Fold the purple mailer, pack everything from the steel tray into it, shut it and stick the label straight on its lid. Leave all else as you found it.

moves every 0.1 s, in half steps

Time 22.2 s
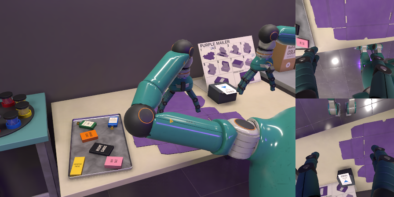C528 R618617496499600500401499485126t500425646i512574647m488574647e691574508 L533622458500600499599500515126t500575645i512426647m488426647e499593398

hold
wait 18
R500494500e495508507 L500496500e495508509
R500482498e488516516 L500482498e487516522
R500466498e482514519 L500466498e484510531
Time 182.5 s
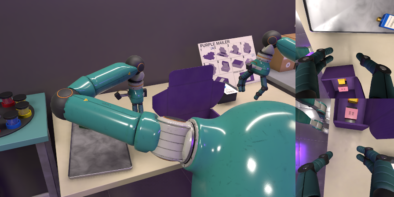C528 R614623501476597492448495585059t500461645i512537646m488538647e687597472 L489641473501600500484500599058t500538645i512463646m488463646e444589414

L379506561500528502500e497498492
L379506561500528502500
L380508563502528502500
L382510563502528500500
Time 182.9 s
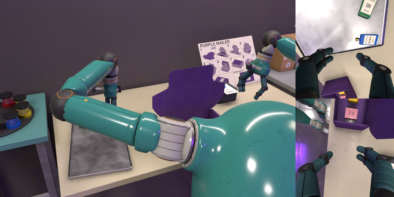C528 R614623501476597492448495585059t500461645i512537646m488538647e687597472 L462642486501600500505500600058t500538645i512463646m488463646e444590415

L384514563500526500500
L390520562500524502500
L401532560502522502500
L417540554502518502500
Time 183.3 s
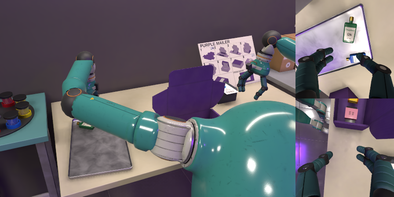C528 R614623501476597492448495585059t500461645i512537646m488538647e687597472 L438647499501600500522500597058t500538645i512463646m488463646e449595426

L450530533
L484512514
hold
L505500503500502502500
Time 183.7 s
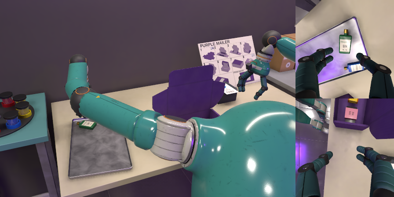C528 R614623501476597492448495585059t500461645i512537646m488538647e687597472 L431650503501600500526500597058t500538645i512463646m488463646e452597432

hold
hold
L494544503
L488582504500502500500
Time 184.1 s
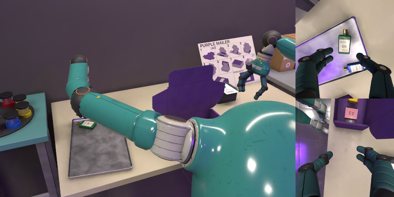C528 R614623501476597492448495585059t500461645i512537646m488538647e687597472 L431654504500600500527500596058t500538645i512463646m488463646e453598433

L490590503
L496568503
L498538500
L500512500
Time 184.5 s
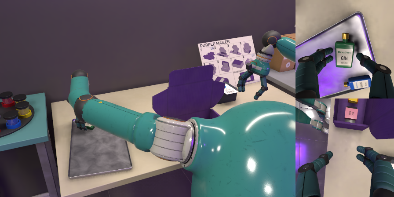C528 R614623501476597491448495585059t500461645i512537646m488538647e687597472 L429668504500600500528500596058t500538645i512463646m488463646e454605434

hold
Lt500496500i500504500m500504500
Lt500489500i500511500m500511500
Lt500496500i500503500m500503500
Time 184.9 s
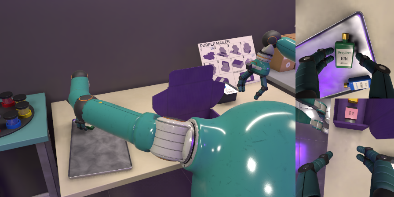C528 R614623501476597491448495585059t500461645i512537646m488538647e687597472 L429669504500600500528500596051t500534646i512467646m488466647e454605434

Lt500498500i500502500m500502500
Lt500499500i500501500m500501500
Lt500491498i500506499m500507499
Lt500485496i500511498m500511498
Lt500499500i500501500m500501500
